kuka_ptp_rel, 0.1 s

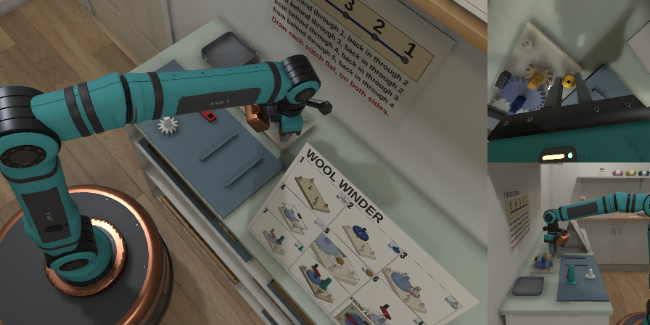R joints -5 6 99 0 75 -165, 708 52 55, 0 0 -100, -18 -98 0, 25. Base. Camera 410 -445 1001, 16 41 -90, 96 -28 4

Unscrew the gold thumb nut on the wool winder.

GRIP(16.6)
